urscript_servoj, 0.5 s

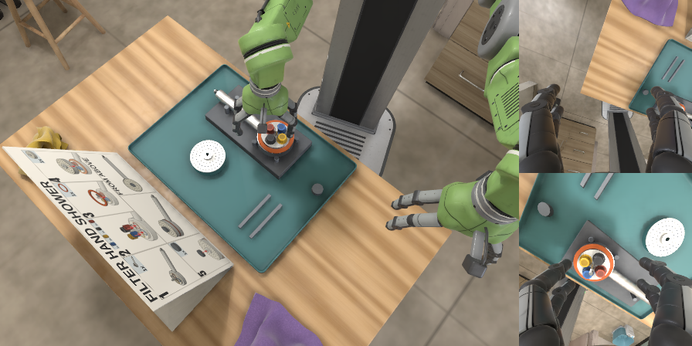R joints -3 -29 87 49 130 135 -155, 465 -174 126, 1 0 -100, 32 -95 0, 97, tips 18 -56 147, 18 57 147, -18 57 147, -18 -57 147. L joints -1 35 58 25 107 163 -162, 631 189 295, 0 0 -100, 0 -100 0, 126, tips 18 74 147, 18 -74 147, -18 -74 147, -18 74 147. Torso joints 804. Base. Camera 869 -20 887, -35 -15 -92, -37 93 -1
servoj([-0.0610, -0.5144, 1.5246, 0.8521, 2.2650, 2.3538, -2.7088]) # right
rq_move(58) # right
set_thumb([0.018, -0.056, 0.147]) # right
set_index([0.018, 0.057, 0.147]) # right
set_middle([-0.018, 0.057, 0.147]) # right
set_ring([-0.018, -0.057, 0.147]) # right
servoj([-0.0167, 0.6135, 1.0089, 0.4343, 1.8652, 2.8402, -2.8300]) # left
rq_move(0) # left
set_thumb([0.018, 0.074, 0.147]) # left
set_index([0.018, -0.074, 0.147]) # left
set_middle([-0.018, -0.074, 0.147]) # left
set_ring([-0.018, 0.074, 0.147]) # left
set_torso([0.804])
set_base([0.000, 0.000, 0.0000])

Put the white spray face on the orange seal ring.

servoj([0.1569, -0.1085, 1.2046, 0.6570, 2.3753, 2.1831, -2.6212]) # right
rq_move(57) # right
set_thumb([0.018, -0.057, 0.147]) # right
set_index([0.018, 0.058, 0.147]) # right
servoj([-0.0163, 0.6082, 1.0154, 0.4338, 1.8638, 2.8417, -2.8317]) # left
set_base([0.000, 0.000, -0.0001])
